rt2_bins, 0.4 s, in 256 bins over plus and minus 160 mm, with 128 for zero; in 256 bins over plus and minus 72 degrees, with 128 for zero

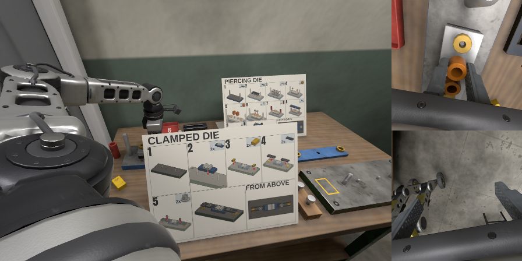R 305 -461 369, 0 0 -100, 0 -100 0, 110. L 306 577 84, 0 0 -100, -54 -84 0, 26. Base. Head 52 36. Camera 94 69 521, 50 64 -58, 79 -62 0

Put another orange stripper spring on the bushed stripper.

0 128 128 128 128 128 128 0 128 126 126 128 128 128 252 128 128 128 128 128
